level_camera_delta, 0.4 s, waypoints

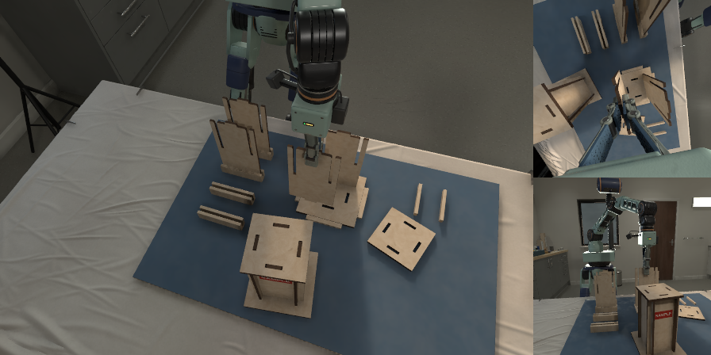R 49 590 416, 0 100 0, 34 0 94, 5. Base. Camera 838, -6 85 53, 100 8 0

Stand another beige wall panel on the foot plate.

R542520499500500500495 B500500500
